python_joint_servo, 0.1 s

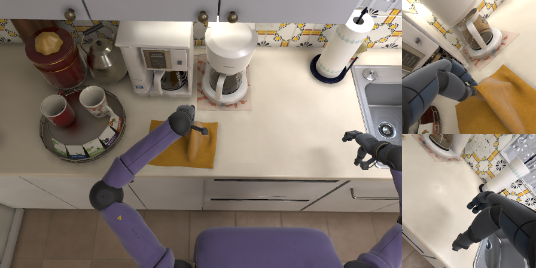R joints 72 56 -22 114 69 -104 27, 520 -341 139, 0 0 -100, 98 17 0, 75, tips 17 -5 106, 26 85 107, 7 85 107. L joints 126 45 -101 94 81 -70 48, 626 233 131, 0 0 -100, -100 8 0, 0, tips 16 -32 106, 26 -42 107, 7 -42 107. Torso joints 236. Camera 122 198 1114, 42 -1 -91, 1 -100 1
right.servo_j([1.262, 0.979, -0.386, 1.989, 1.201, -1.810, 0.473])
right.gripper.move(0.075)
right.move_thumb(0.017, -0.005, 0.106)
right.move_index(0.026, 0.085, 0.107)
right.move_middle(0.007, 0.085, 0.107)
left.servo_j([2.195, 0.782, -1.754, 1.647, 1.412, -1.214, 0.836])
left.gripper.move(0.000)
left.move_thumb(0.016, -0.032, 0.106)
left.move_index(0.026, -0.042, 0.107)
left.move_middle(0.007, -0.042, 0.107)
torso.move(0.236)

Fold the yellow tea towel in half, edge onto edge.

right.move_middle(0.007, 0.086, 0.107)
left.servo_j([2.202, 0.708, -1.729, 1.631, 1.422, -1.244, 0.873])
left.move_thumb(0.021, -0.065, 0.089)
left.move_index(0.026, -0.020, 0.092)
left.move_middle(0.007, -0.028, 0.100)
